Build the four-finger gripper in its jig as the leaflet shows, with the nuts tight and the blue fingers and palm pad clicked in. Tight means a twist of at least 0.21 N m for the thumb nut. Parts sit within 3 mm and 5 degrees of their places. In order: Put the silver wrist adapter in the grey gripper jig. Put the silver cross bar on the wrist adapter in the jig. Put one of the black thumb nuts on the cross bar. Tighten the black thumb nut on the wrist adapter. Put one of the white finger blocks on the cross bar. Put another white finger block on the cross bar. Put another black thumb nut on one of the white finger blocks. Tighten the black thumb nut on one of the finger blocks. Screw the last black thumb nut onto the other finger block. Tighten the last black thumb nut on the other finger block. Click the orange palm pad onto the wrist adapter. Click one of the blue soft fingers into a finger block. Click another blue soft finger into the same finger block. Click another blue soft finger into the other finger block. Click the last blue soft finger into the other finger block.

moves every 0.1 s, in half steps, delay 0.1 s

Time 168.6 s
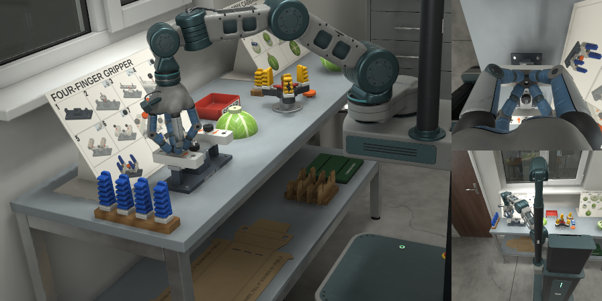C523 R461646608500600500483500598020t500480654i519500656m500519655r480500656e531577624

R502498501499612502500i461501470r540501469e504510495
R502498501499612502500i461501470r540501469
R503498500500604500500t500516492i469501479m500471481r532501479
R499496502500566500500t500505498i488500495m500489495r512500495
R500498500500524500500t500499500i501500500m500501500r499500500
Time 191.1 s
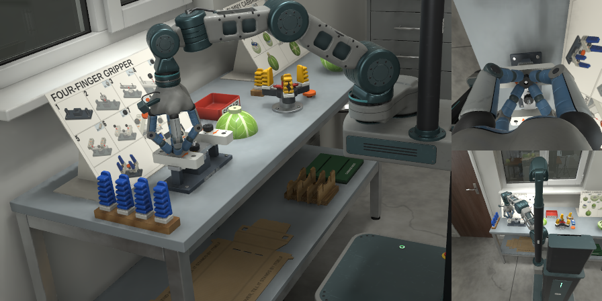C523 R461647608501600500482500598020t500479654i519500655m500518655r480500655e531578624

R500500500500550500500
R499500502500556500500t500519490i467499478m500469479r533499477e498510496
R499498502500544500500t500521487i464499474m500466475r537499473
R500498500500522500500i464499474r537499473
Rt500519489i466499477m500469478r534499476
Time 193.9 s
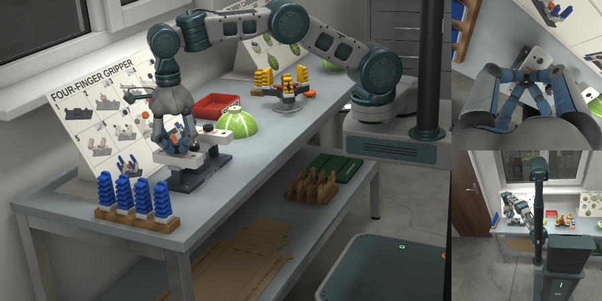C523 R461647608500600500569500573021t500479654i520500656m500518655r480500655e531579624

R500498500500532500500t500501500i500500501m500501500r499500500
R500498500500486500500t500500499i501500500
R500498500500436500500t500500499i499500500m500499500r501500500
R500500500500404500500m500498499
R501500498500394500500i498500499
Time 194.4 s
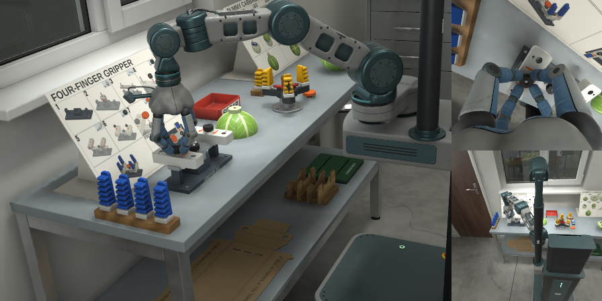C523 R461646608500600500561500579024t500477654i522500657m500520656r478500656e531580623

R500500497500394500500t500502500r502500499e500496500
R500500497500394500500i497500498m500497499r502500499
R501500498500394500500r503500499
R500500500500394500500i496500498e500496503
R500500500500416500500i489500496m500492497r510500496
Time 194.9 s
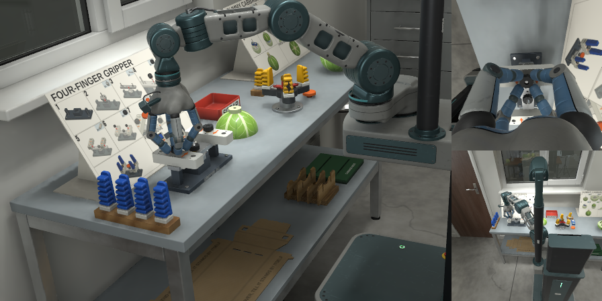C523 R461646608500600500468500595024t500478654i522500656m500521656r478500656e531578624

R500500500500458500500t500510495i476500487m500478488r523500487
Rt500520489i464500475m500466476r536500475
Rt500522487i462500472m500464473r538500472
R501498498m500466475r537500473
Ri463500474
hold
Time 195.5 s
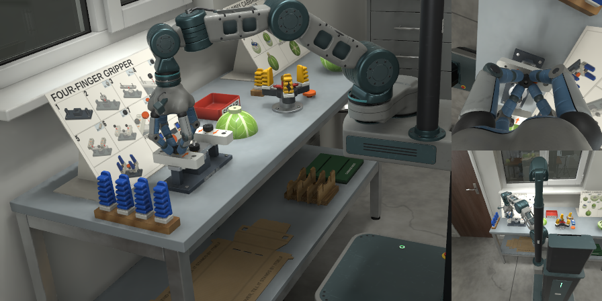C523 R461647608500600500443500582020t500478654i520500655m500517654r480500655e531578624

hold
R499498502500524500500
R499498502500548500500
R499498502500556500500
R499498502500552500500
R499498502499534502500
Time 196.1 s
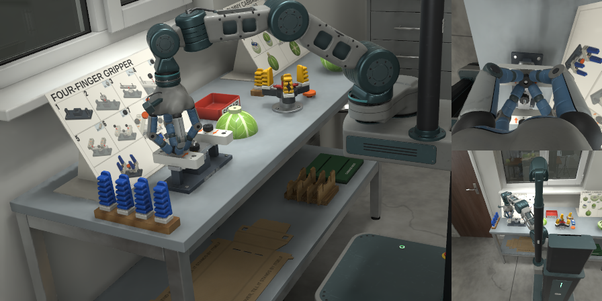C523 R461647608501600500471500596020t500478654i520500655m500517654r480500655e531578624

hold
hold
hold
R500498500500524500500i463499473m500467476r537499473
R500498500500548500500i463499473r537499473
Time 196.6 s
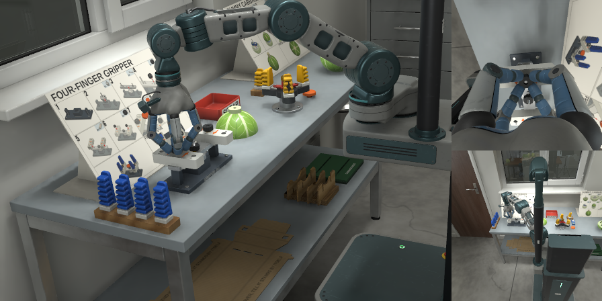C523 R461647608500600500483500599020t500478654i520500655m500517654r480500655e531578624

R500498500500556500500i463498474r537498473e501508496
R500498500500552500500i463498474r537498473
R500498500500532500500i463498474r537498473
R499498502500512500500i463498473r537498473
Ri463498474r537498473
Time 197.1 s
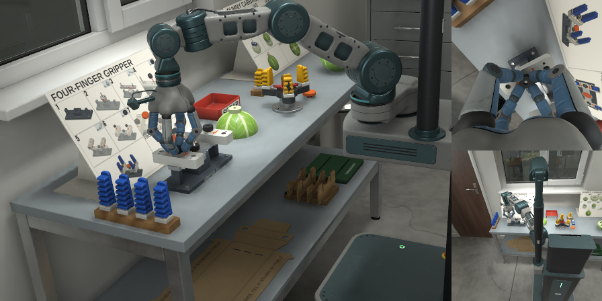C523 R461647608500600500523500597020t500478654i520500655m500517654r480500655e531579624

Ri463498474r537498473
R500498500500504500500t500518491i469498481m500473483r531498480
R500498500500524500500t500514493i474497485m500478487r526497484
R500498500500544500500i474497484r526497484
R502498501500554500500i474497484r526497484
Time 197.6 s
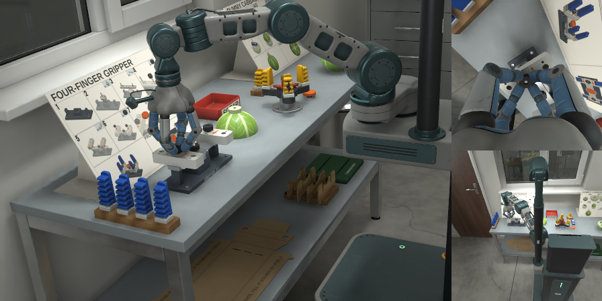C523 R461647608500600500530500595020t500478654i520500656m500518655r480500655e531579624

R502498501500552500500t500517491i470497481m500473483r530497481
R500498500500532500500t500520489i466497477m500470480r534497477
R500498500500512500500t500522487i463497473m500467476r537497473
Rt500520488i465497476m500469479r534497476
Rt500515492i473497483m500477486r527497483
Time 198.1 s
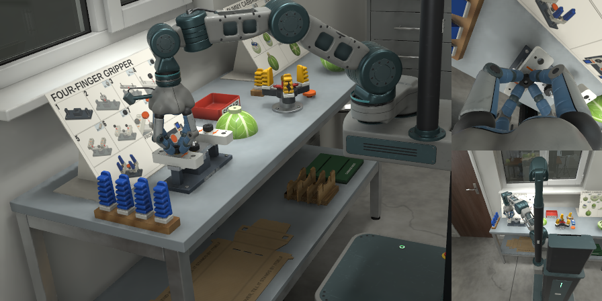C523 R461647608500600500561500580020t500478654i520500656m500517655r480500655e531579624

R500498500500504500500i474497484m500478487r526497484
R502498501500534500500t500515493i474496484r526497484e505508497
R503498500500560500500t500511495i480497489m500483491r520497489
R503498500500546500500t500504498i493499497m500494497r507499497
R500498500500510500500t500500499i501500500m500501500r499500500
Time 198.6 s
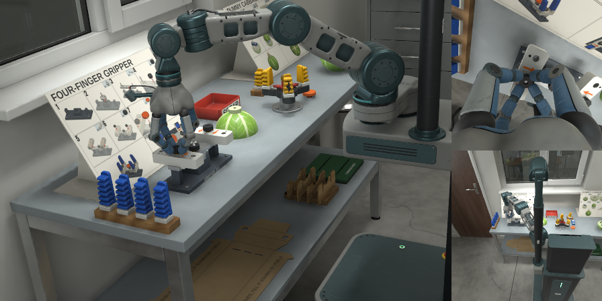C523 R461647608500600500580500560021t500478654i520500656m500518655r480500656e532580623

R500498500500460500500i499500500m500500499r501500500
R500500500500418500500i499500499m500499499r501500499
R498500499500398500500t500501500i498500499
R498500499500392500500r502500499e499498502
R498500499500392500500t500494503i498500500m500501501r501500500
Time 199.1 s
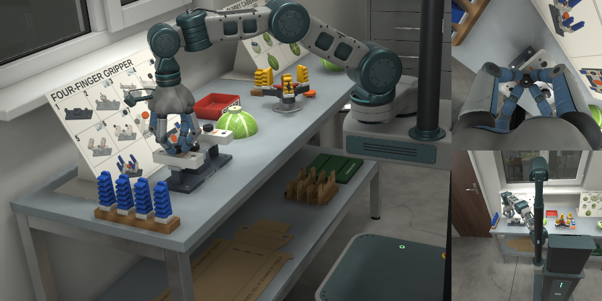C523 R461647608500600500544500590024t500477654i522500656m500520655r478500656e531579624

R500500497500394500500t500497502i494500498m500496499r506500498
R501500498500394500500t500501500i491500496m500493497r508500497
R500498500500402500500t500502502i503500501m500504502r496500502e502498501
R500500500500438500500t500501502i503500501m500504502
R500500500t500502501r496500501
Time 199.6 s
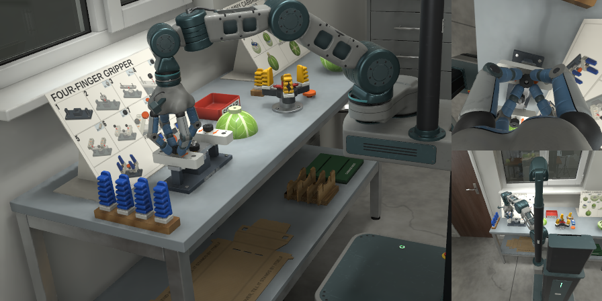C523 R461646608500600500446500584028t500475657i522500657m500522657r478500657e531578624

R500500500500496500500t500505500
Rt500505500
Rt500500499i499500500m500498500r501500500
Rt500506496i488500495m500487494r512500495
Rt500516491i474500486m500473485r526500486
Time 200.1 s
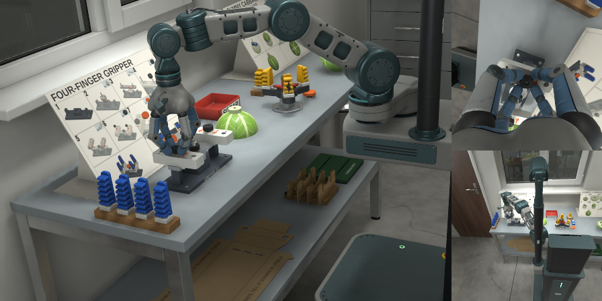C523 R461646607500600500442500582026t500478657i523500657m500523658r476500657e531578624

Rt500526485i463500475m500462474r537500475
Rt500527483i463500473m500461471r538500473
Rt500526484
Rm500462472
hold
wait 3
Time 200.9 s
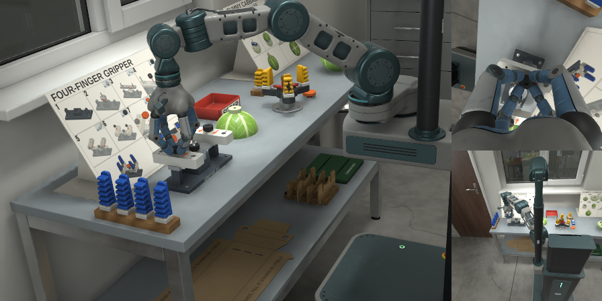C523 R461647608500600500442500582021t500480656i519500655m500520656r480500656e531578624

R503496503
hold
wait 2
R499498502500524500500
R499498502500548500500
R500498500500556500500
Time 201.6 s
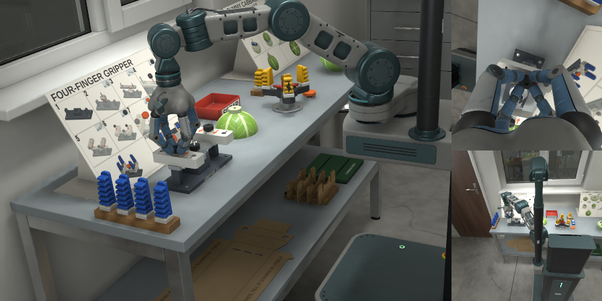C523 R461647608500600500448500585021t500480656i519500655m500520656r480500656e531578624

R500496500500552500500
R500496500500532500500
R500496500500512500500
hold
hold
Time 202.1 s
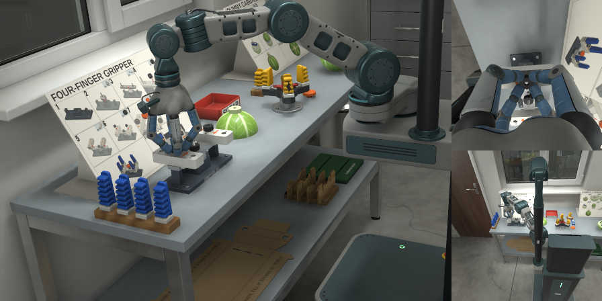C523 R461647608500600500481500598021t500480656i519500655m500520656r480500656e531579624

hold
hold
hold
R501496498
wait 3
R500496500499524502500
R500496500499546502500
R500496500500556500500
R500496500500552500500
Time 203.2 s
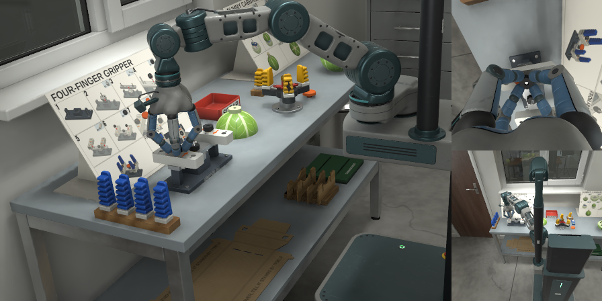C523 R461647608500600500497500600021t500480656i519500655m500520656r480500656e531578624

R500496500500532500500
R500496500500512500500
hold
Ri464499473r538499472
R500496500499504502500i464499473r538499472
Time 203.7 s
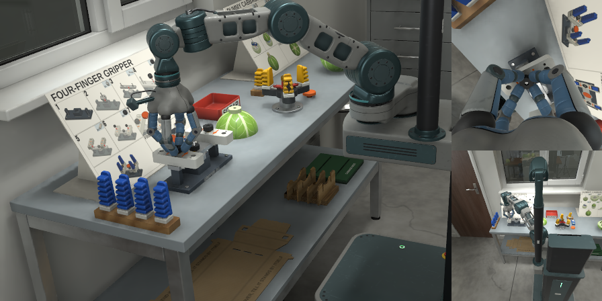C523 R461647608500600500523499597021t500480656i519500655m500520656r480500656e531579623

R500496500499524502500i464499473r538499472
R500496500500544500500i464499473r538499472
R500496500500554500500i464499473m499462472r538499472
R500496500500552500500i464499473m499462472r538499472e500506497
R500496500500534500500i464499473m499462472r538499472
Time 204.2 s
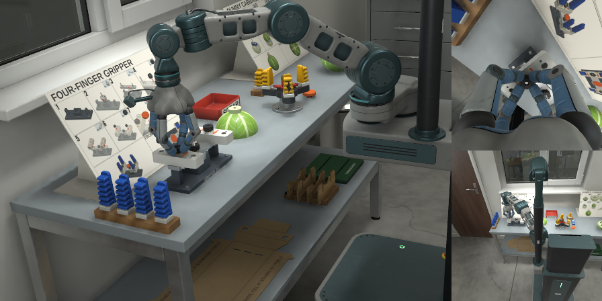C523 R461647608500600500548500588021t500480656i519500655m500520656r480500656e531579623

Ri464499473m499462472r538499472
Rt500525485i464499473m499462472r538499472
Ri464499473m499462472r538499472
R501496498499502502500i464499473m499462472r538499472
R501496498499522502500i464499473m499462472r538499472
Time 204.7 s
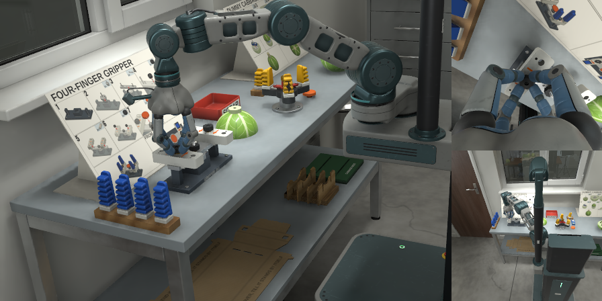C523 R461647608500600500561500580021t500480656i519500655m500520656r480500656e531580623

R500496500500544500500i464499473m499462472r538499472
R500496500500554500500i464499473m499462472r538499472
R500496500500552500500i464498473m499462472r538498472
R503496500500534500500i464498473m499462472r538498472
Ri464498473m499462472r538498472
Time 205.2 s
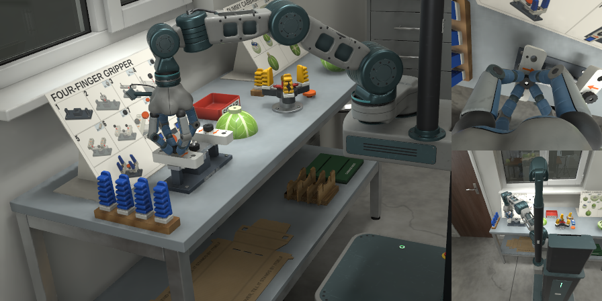C523 R461647608500600500586500551021t500480656i519500655m500520656r480500656e531580623

Ri464498473m499462472r538498472
Ri464498473m499462472r538498472
Ri464498473m499462472r538498472
R500498500500502500500i464498473m499462472r538498472
R500498500500504500500t500519489i471499481m499470481r530499481
R500496500t500507497i490499495m500489495r511499495
Rt500499500i501500500m500501500r499500500
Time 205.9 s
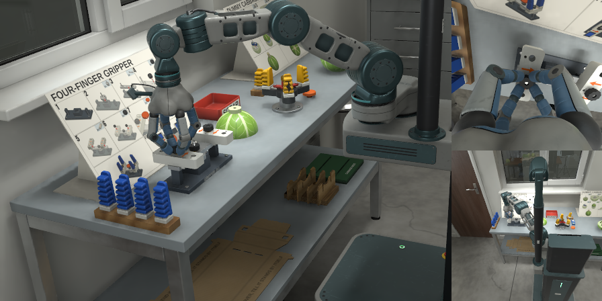C523 R461647608500600500588500547021t500480656i519500655m500520656r480500656e531580623

Rt500497500i503500500m500503500r497500500
hold
hold
R502500501500494500500
R500502500500456500500r501500500e501504498
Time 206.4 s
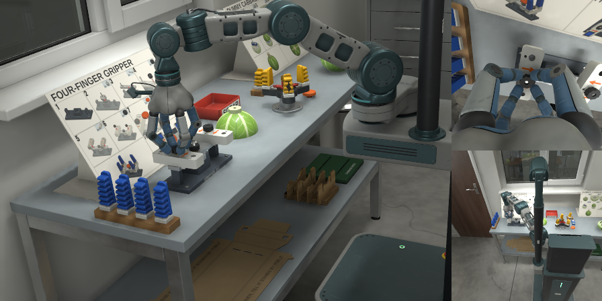C523 R461646608500600500588500547028t500477656i522500656m500523657r477500656e531580623

R500500500500418500500m500501500
R501500498500398500500
R502500501500394500500e500494503
R502500501500394500500
R500500500500394500500
